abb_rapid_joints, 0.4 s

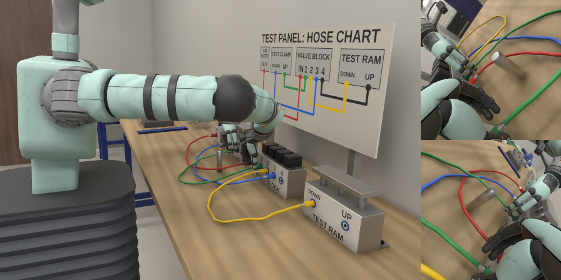R joints 86 53 -86 89 131 -50 -40, 526 -85 57, 11 0 -99, 0 100 0, 27, tips 12 19 104, 20 59 105, 5 59 105. L joints 61 42 -45 88 112 -83 -22, 528 89 56, 10 0 -99, 0 100 0, 26, tips 13 -20 105, 20 -58 105, 5 -59 105. Torso joints 258. Base. Camera 90 -967 411, 32 91 -27, 94 -33 0
T_ROB_R: MoveAbsJ [86.2,52.9,-85.8,88.6,130.9,-50.4,-39.6], vmax, fine, tool0;
T_ROB_R: g_MoveTo 27.3;
T_ROB_R: Set_thumb [12.3,19.2,104.3];
T_ROB_R: Set_index [19.9,59.2,104.9];
T_ROB_R: Set_middle [5.4,59.2,105.1];
T_ROB_L: MoveAbsJ [61.0,42.3,-44.6,87.6,111.8,-82.7,-22.4], vmax, fine, tool0;
T_ROB_L: g_MoveTo 26.4;
T_ROB_L: Set_thumb [12.7,-19.9,104.6];
T_ROB_L: Set_index [19.8,-58.4,105.4];
T_ROB_L: Set_middle [5.5,-59.3,105.1];
Set_torso [258.0];
Set_base [0.0,0.0,0.0];

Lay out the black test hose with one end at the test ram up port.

T_ROB_R: MoveAbsJ [95.9,61.0,-93.1,104.0,122.0,-41.4,-20.8], vmax, fine, tool0;
T_ROB_R: g_MoveTo 26.0;
T_ROB_R: Set_thumb [12.3,20.2,104.3];
T_ROB_R: Set_index [19.8,58.9,105.4];
T_ROB_R: Set_middle [5.4,58.2,105.1];
T_ROB_L: MoveAbsJ [61.1,49.6,-43.5,102.7,108.5,-81.4,-3.5], vmax, fine, tool0;
T_ROB_L: g_MoveTo 26.5;
T_ROB_L: Set_thumb [12.6,-19.6,104.6];
T_ROB_L: Set_index [19.6,-58.4,105.5];
T_ROB_L: Set_middle [5.5,-58.7,105.0];
Set_torso [256.8];
Set_base [0.1,0.0,0.0];
